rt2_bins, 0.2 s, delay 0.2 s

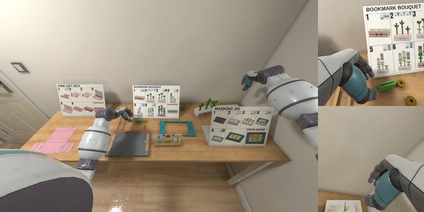R 992 -357 330, 34 -7 -94, 94 -5 34, 36, tips 21 29 153, 30 86 155, 6 86 154. L 611 455 74, 24 -41 -88, -89 -44 -4, 35, tips 22 -30 153, 30 -85 154, 6 -86 154. Base. Head 19 42. Camera 113 28 752, 71 24 -66, 33 -95 0

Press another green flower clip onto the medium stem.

0 128 128 128 128 128 128 176 128 128 128 128 128 128 128 128 128 138 107 125 130 129 128 178 128 128 128 128 128 128 128 128 128 128 128 128 128 128
